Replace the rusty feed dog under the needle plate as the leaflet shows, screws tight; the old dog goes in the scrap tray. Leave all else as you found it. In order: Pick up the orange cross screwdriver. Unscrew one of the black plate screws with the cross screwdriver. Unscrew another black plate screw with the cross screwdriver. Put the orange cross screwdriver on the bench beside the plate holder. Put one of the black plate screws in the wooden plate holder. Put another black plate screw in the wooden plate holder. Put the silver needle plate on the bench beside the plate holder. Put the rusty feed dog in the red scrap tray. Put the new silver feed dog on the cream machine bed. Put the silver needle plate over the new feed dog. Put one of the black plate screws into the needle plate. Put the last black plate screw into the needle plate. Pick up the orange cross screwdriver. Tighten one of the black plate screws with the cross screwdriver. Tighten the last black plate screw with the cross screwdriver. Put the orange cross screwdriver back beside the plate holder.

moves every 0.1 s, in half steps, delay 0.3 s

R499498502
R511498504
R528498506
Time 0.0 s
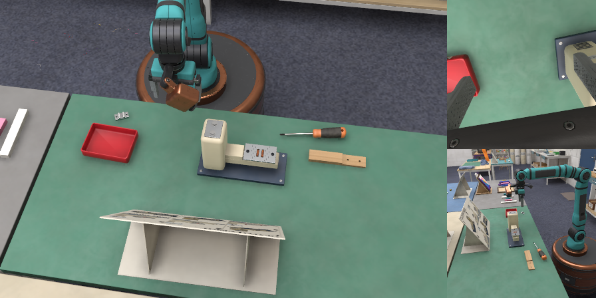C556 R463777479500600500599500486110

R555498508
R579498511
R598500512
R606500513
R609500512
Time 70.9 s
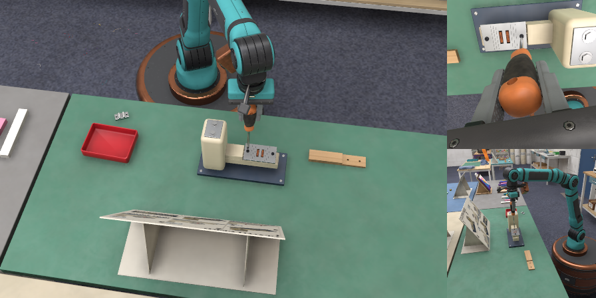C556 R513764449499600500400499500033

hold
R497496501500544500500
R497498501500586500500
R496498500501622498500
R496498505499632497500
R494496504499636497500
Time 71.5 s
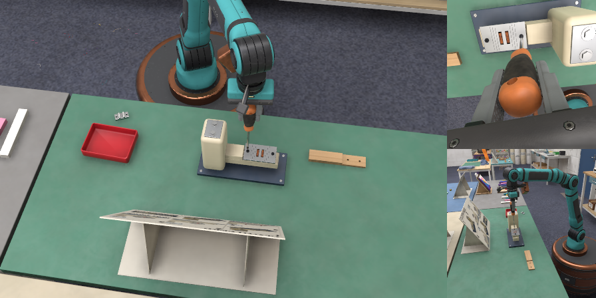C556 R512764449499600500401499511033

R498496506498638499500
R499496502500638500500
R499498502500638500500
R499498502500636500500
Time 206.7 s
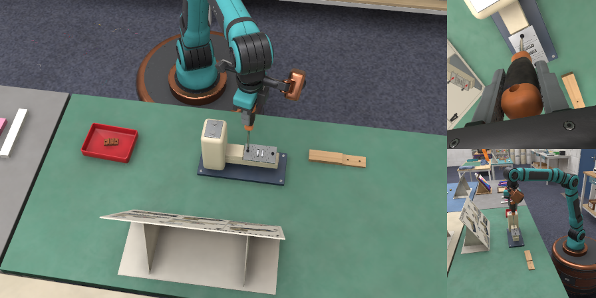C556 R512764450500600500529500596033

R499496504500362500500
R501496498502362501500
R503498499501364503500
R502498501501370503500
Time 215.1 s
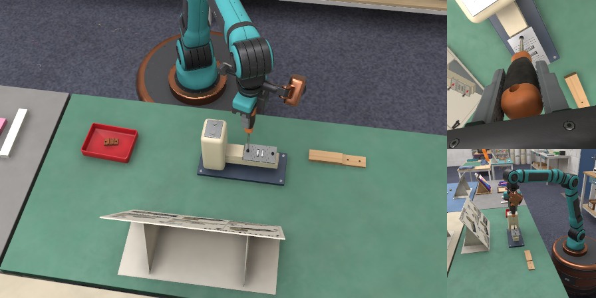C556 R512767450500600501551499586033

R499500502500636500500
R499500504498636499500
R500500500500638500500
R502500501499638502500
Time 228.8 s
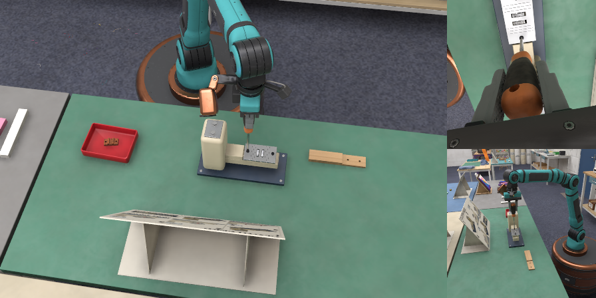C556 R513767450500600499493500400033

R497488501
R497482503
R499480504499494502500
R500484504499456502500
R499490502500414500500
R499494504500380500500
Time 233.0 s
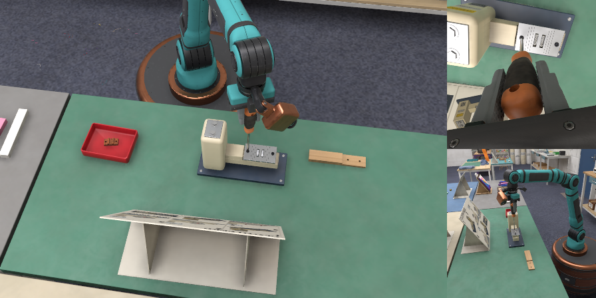C556 R513767450499600500599501517033

hold
hold
R496502500501502498500
hold
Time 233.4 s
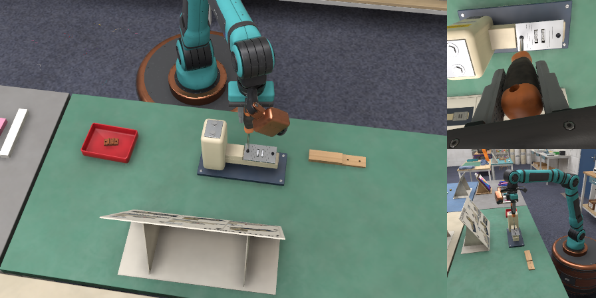C556 R513767450499600500600501499033

hold
hold
R500502504497520501500
R500502504497538501500
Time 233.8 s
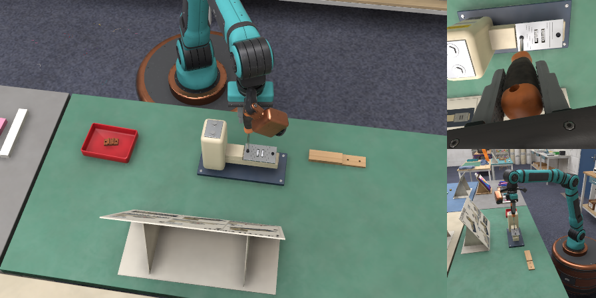C556 R512767450500600500600500498033

R499502502500556500500
R499502502500558500500
R499502502500542500500
R497502501500524500500
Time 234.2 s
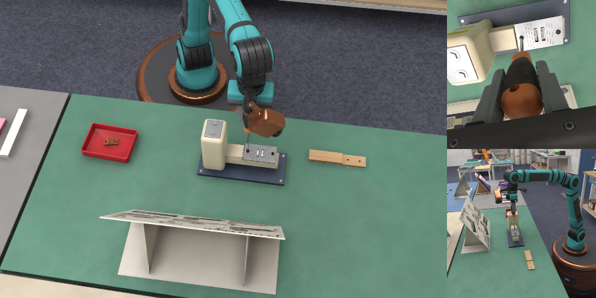C556 R513767450500600500598500482033

hold
hold
hold
hold
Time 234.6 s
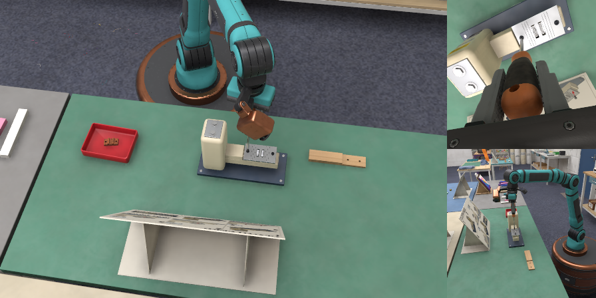C556 R513767450500600500594500465033

R497502501500520500500
R499502502500540500500
R499502502500556500500
R501502503499558502500
R501502503499544502500
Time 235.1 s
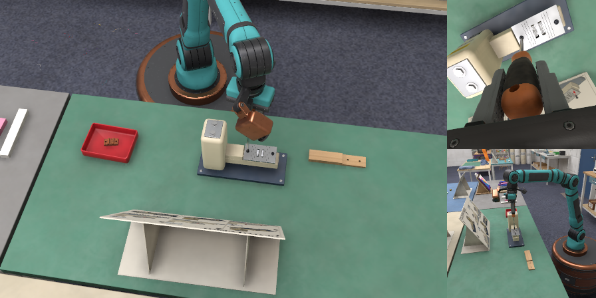C556 R513767450500600500593500463033

hold
hold
hold
hold
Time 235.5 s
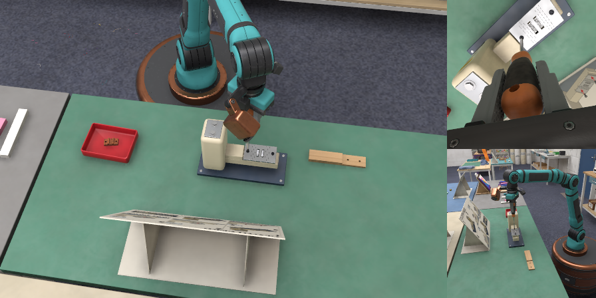C556 R513767450500600500578500438033

R499502502500516500500
R499502504498532499500
R499502504498544499500
R495502502499546497500
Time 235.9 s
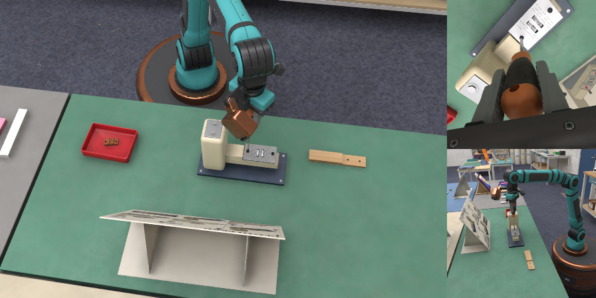C556 R513767450499600500576500435033

R496502500501534498500
hold
hold
hold
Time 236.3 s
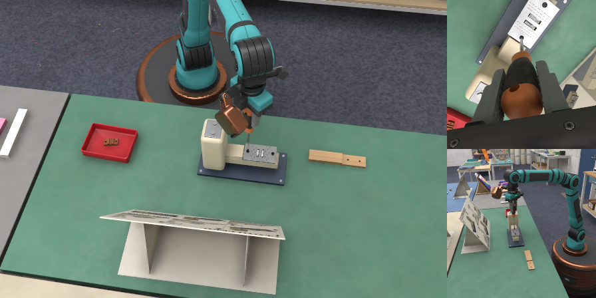C556 R513767450500600499561500420033

hold
R499502502500518500500
R499502502500532500500
R499502502500544500500
R499502502500546500500
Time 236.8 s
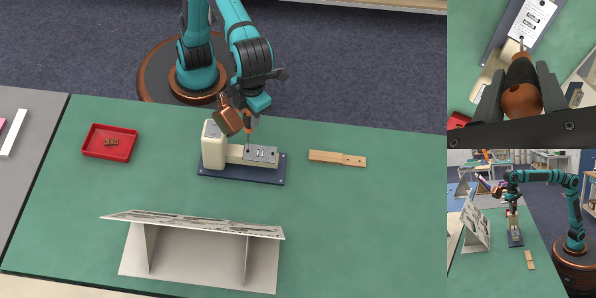C556 R513767450500600500557500418033

R499502502500536500500
hold
hold
hold
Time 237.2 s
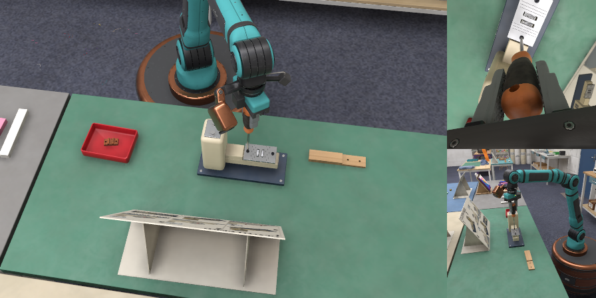C556 R513767450500600500541500409033

hold
R499502502500526500500
R499502502500542500500
R499502502500542500500
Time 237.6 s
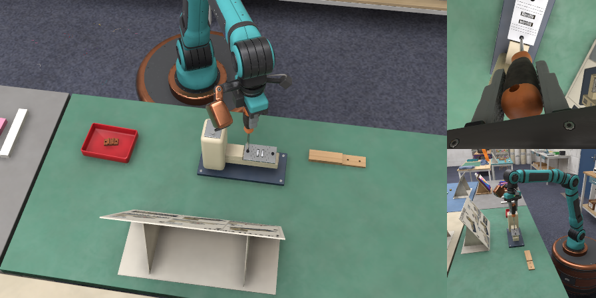C556 R513767450500600500534500406033

hold
R496502500501514498500
hold
hold
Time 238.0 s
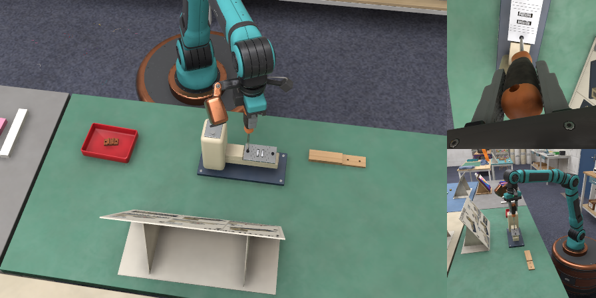C556 R513767450499600499520500402033

hold
R499502502500526500500
R499502502500544500500
R499502502500544500500
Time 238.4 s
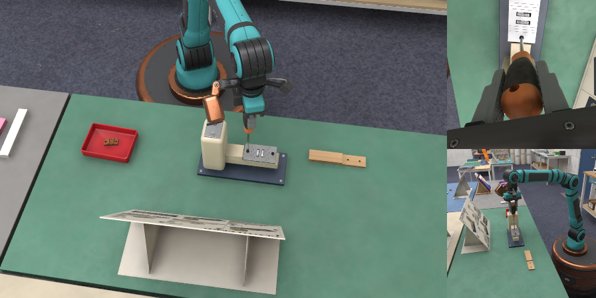C556 R513767450500600500516500401033

hold
R497502501
hold
hold
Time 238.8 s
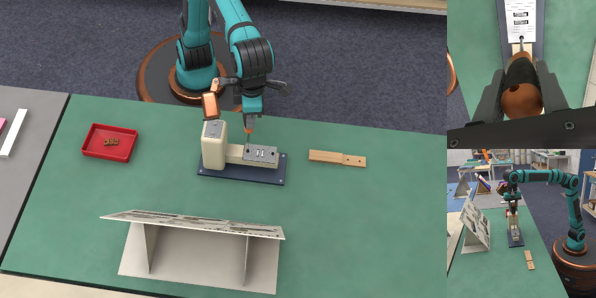C556 R513767450500600500500500400033

R499502502500526500500
R497502501500544500500
R497502501500544500500
R499502502500530500500
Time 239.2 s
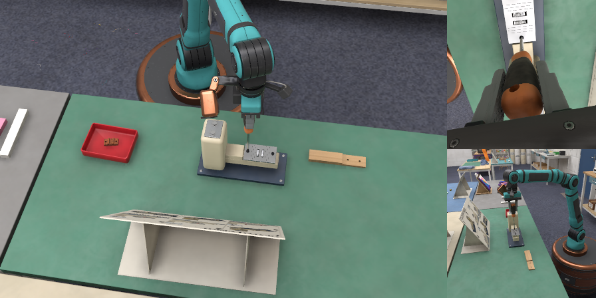C556 R513767450500600500497500400033

hold
R499502502
hold
hold
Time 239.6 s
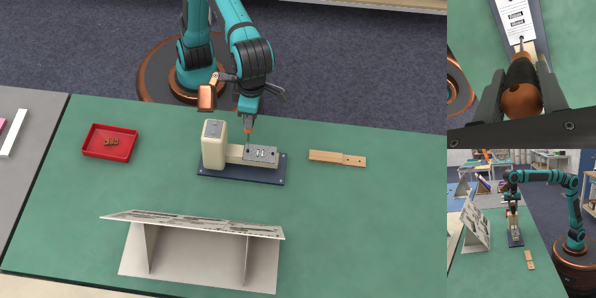C556 R513767450500600500479500402033

R497502501500528500500
R498502499500544500500
R498502499500544500500
hold
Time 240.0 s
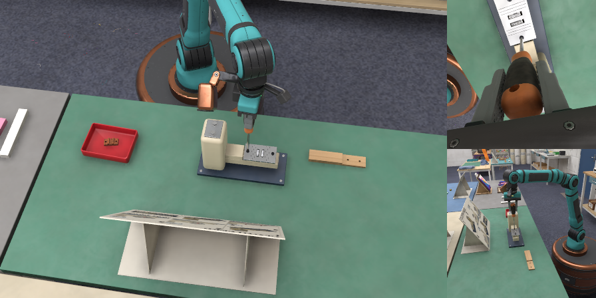C556 R513767450499600500478500402033

R497502503498516499500
hold
hold
hold
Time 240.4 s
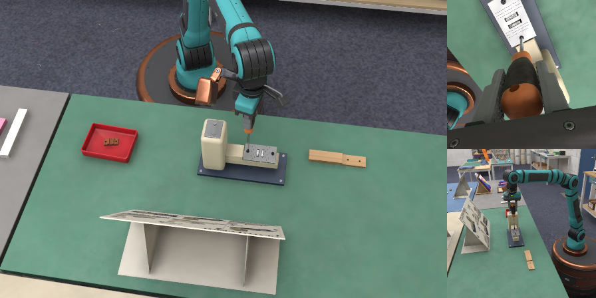C556 R513767449499600500461500408033

R497502501500528500500
R497502501500546500500
R497502501500546500500
hold
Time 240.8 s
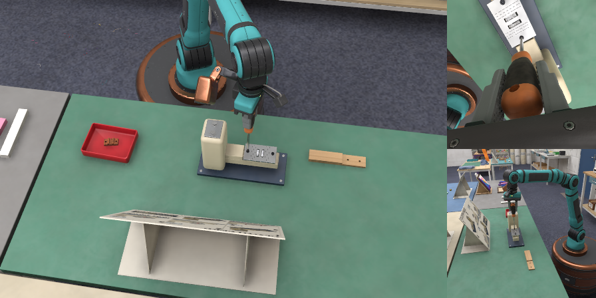C556 R513767450499600500460500408033

hold
hold
hold
R499502502500530500500
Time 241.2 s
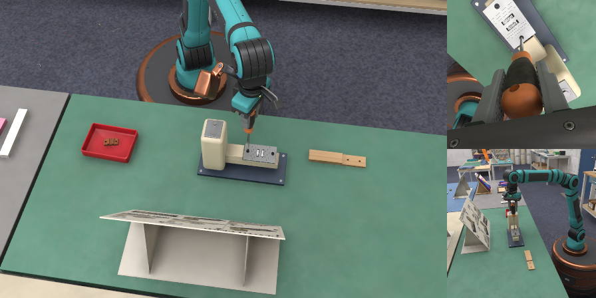C556 R513767449499600500444500417033

R497502501500546500500
R497502501500546500500
hold
hold
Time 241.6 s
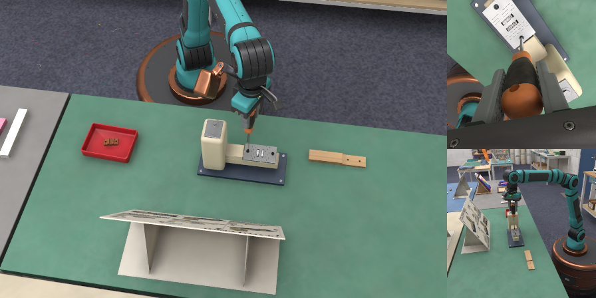C556 R513767449499600500442500419033

hold
hold
R499502502500506500500
R499500502500502500500
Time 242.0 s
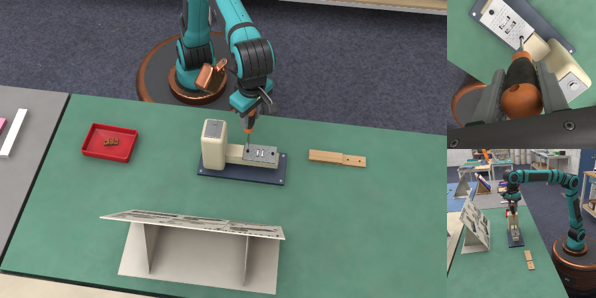C556 R513767449499600500429499429033

R499494502
R499486502
R497478503499502497500
R496472505
R495470507
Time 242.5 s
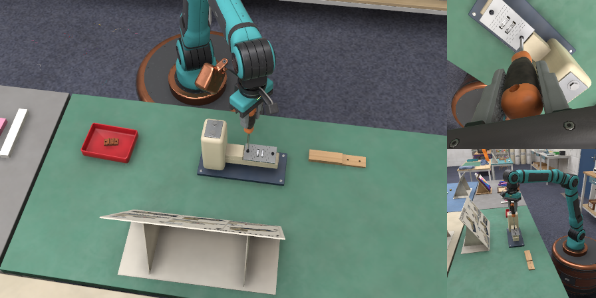C556 R513767449499600500430499429033

hold
hold
hold
hold
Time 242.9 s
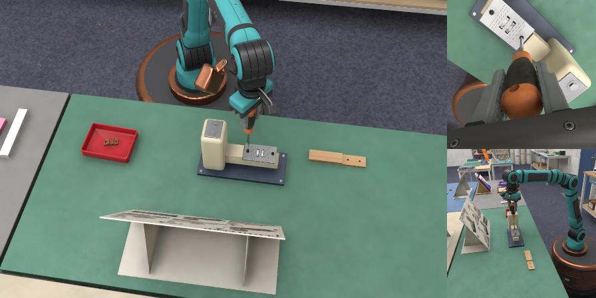C556 R513767449500600501429500429033

hold
R501502498502454501500
R501496503500410500500
R503494503500374500500
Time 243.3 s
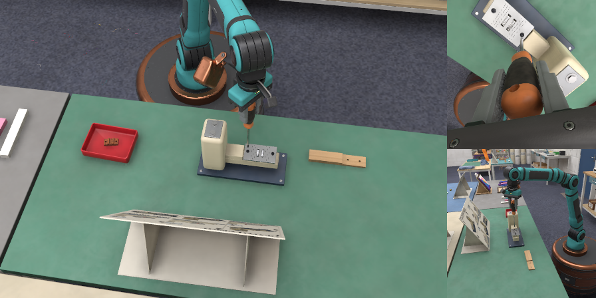C556 R513764450500600500429500430033

R505494504498366499500
R509492505497362501500
R509494504498362499500
R513494501500360500500
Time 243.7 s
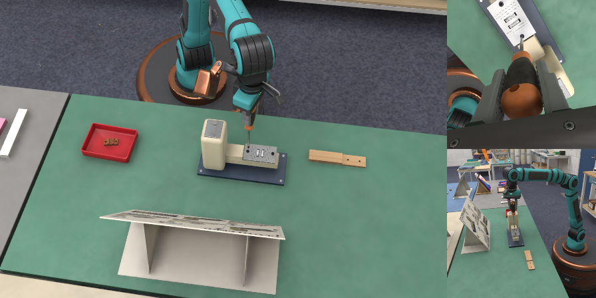C556 R513764450500600500470500405033

R515496501500362500500
R517496500500362500500
R516494504498362499500
R519494501500360500500
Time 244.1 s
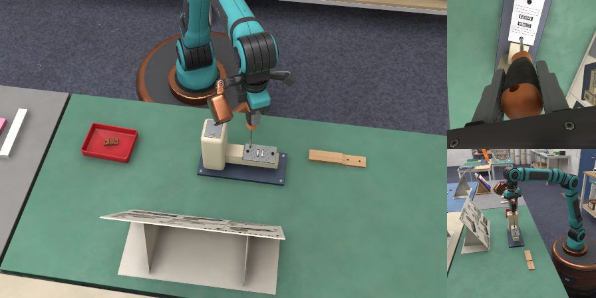C556 R515763450500600500537500407033

R519496501500360500500
R519498501500360500500
R516498498501362498500
R516496498501362498500
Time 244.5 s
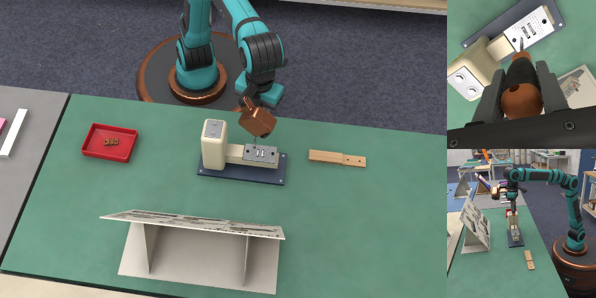C556 R518763450499600500592500462033

R517498494503362499500
R521498495502360501500
R523498496502360501500
R521498502500360500500
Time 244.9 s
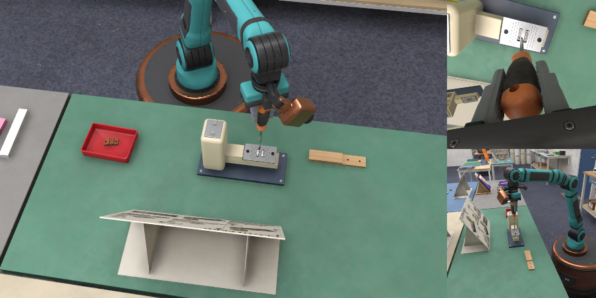C556 R521763449500600499588501548033

R519498501500362500500
R516500502500362500500
R516500498502362501500
R514500497502360501500
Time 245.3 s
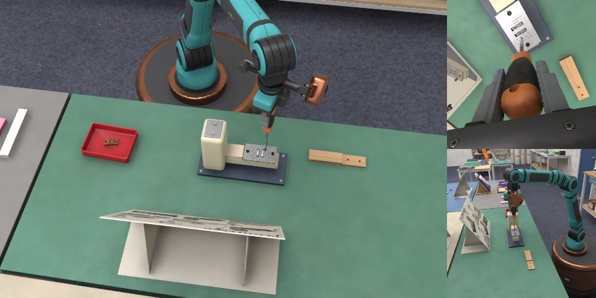C556 R525763448499600500536500593033

R512500496502360501500
R511500498502360501500
R510500497502362501500
R506500500500362500500
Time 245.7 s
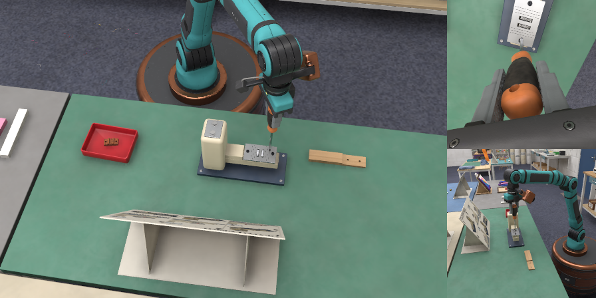C556 R528764447500600500459500591033

R504500501500368500500
R501498503500404500500
hold
hold
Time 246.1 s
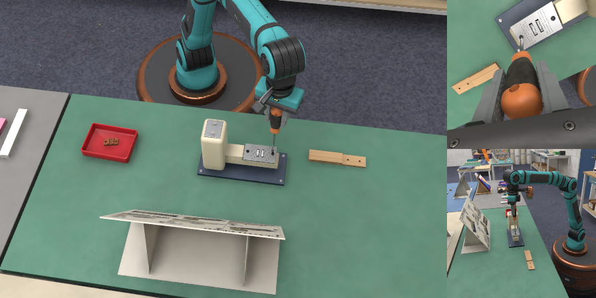C556 R530765446500600500403500525033

hold
hold
hold
R499502504
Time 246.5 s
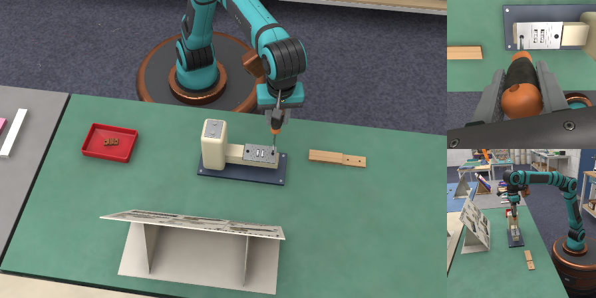C556 R530765446500600500400500494033

R499506504
R499510504
R499510502500506500500
R497506501500542500500
R497502501500584500500
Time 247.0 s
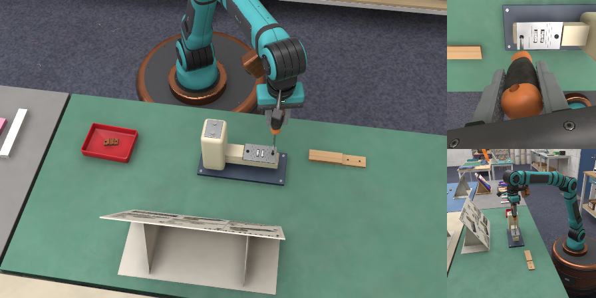C556 R530765446500600500400500493033

R497502501500620500500
R497502503500634500500
R498502506498638499500
R498502506498638499500
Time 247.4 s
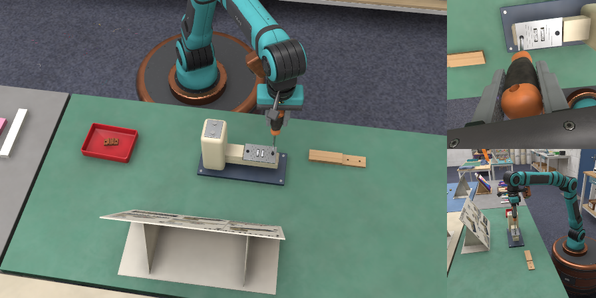C556 R530766447499600500401499512033

R498502506498638499500
R497502503501638498500
R497502503501638498500
R496502505499640497500
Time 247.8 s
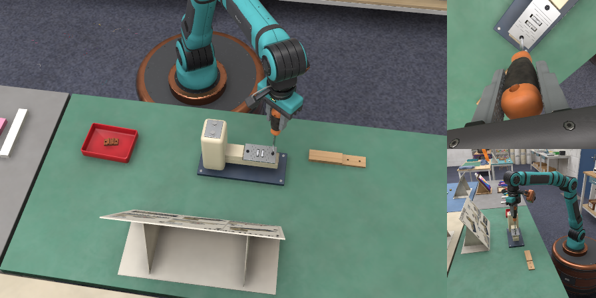C556 R530766447499600500436500577033

R500502506498640499500
R499502504500638500500
R501502503500638500500
R501500503500638500500
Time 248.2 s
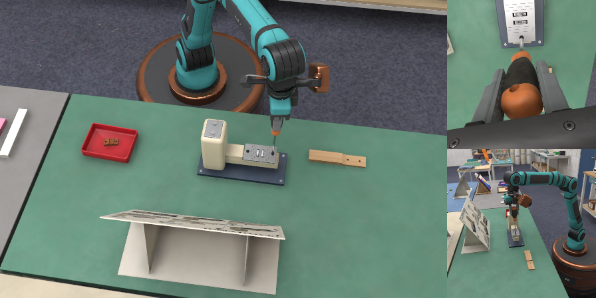C556 R530766447500600500509500600033

R500500504498638499500
R500500504498638499500
R500500504498638499500
R500500500500638500500
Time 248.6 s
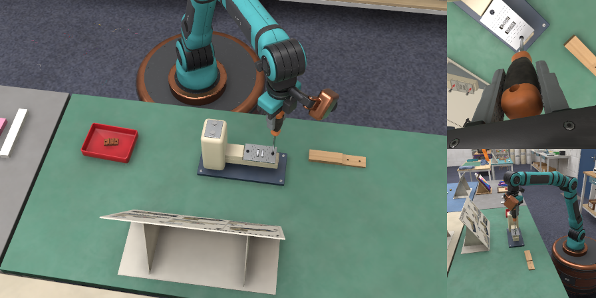C556 R530767447500600500577500563033

R500500500500638500500
R500500500500638500500
R499500504498638499500
R498500499500638500500
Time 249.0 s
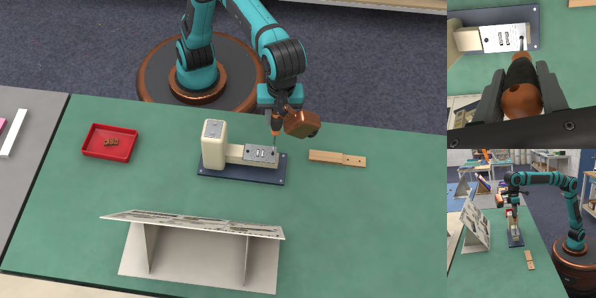C556 R530767448500600500600500490033

R500500500500638500500
R500498500500630500500
R501494503499594502500
R497488501500552500500
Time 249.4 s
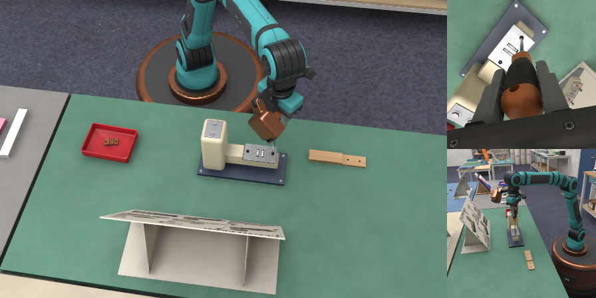C556 R531767447500600499555499417033

R497484501
R497482501
R499486504
R499490504
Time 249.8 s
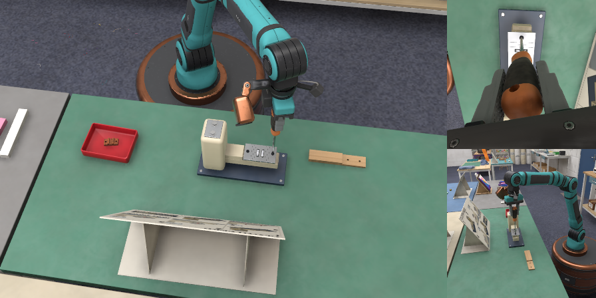C556 R531766447499600500508500400033

hold
hold
hold
R499496504500456500500
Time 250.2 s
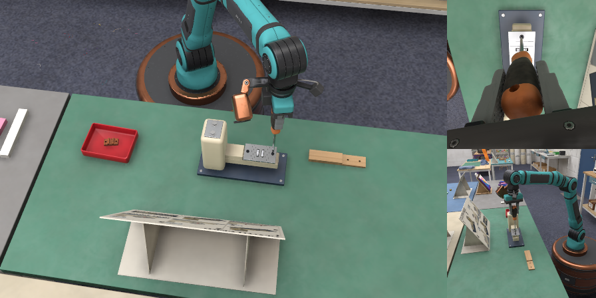C556 R531765447500600500507500400033

R499496504500412500500
R499496504500378500500
R499496504500368500500
R496496505498364499500
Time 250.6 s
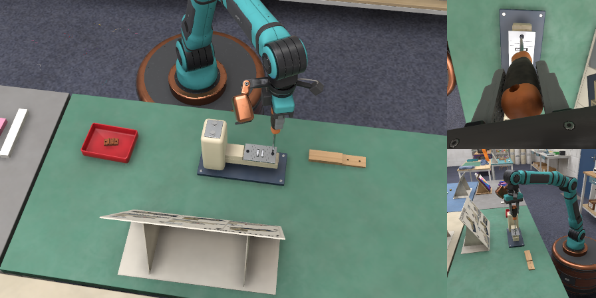C556 R531764447500600500518500402033

R496496505498364499500
R496496505498362499500
R497496503500362500500
R497496503500362500500
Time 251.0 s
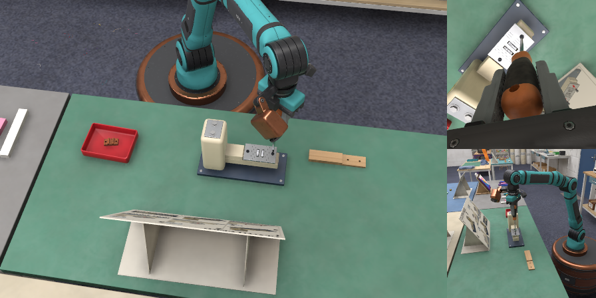C556 R531764447500600500586500448033

R497496503500364500500
R493496502501364498500
R498496499502364501500
R498496499502362501500
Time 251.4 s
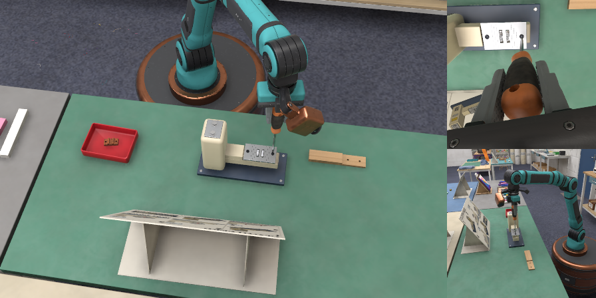C556 R530764448499600500599501515033

R500498500502362501500
R497496503500362500500
R493496502501362498500
R497496503500364500500
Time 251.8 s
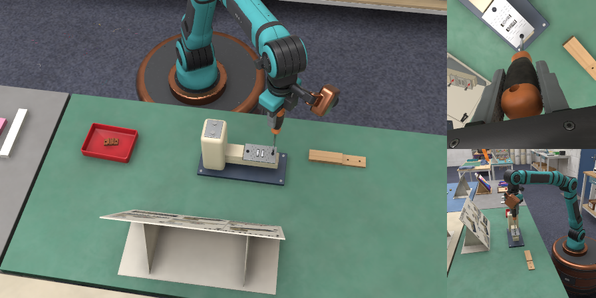C556 R530764447499600500552501586033

R498496499502364501500
R501496498502364501500
R499496497502362501500
R497498501500362500500
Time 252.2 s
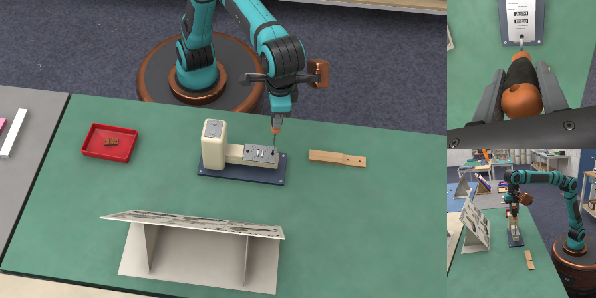C556 R530764447500600499486501599033

R500498504499362502500
R500496504499362502500
R501496503499370502500
R497502501500406500500
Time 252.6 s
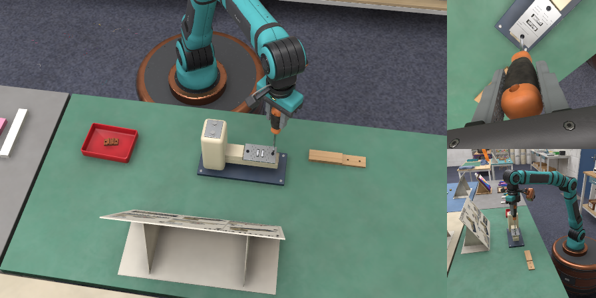C556 R530764447500600500420500560033

R497510503
R497512503
R501512503499504502500
R501508503499542502500
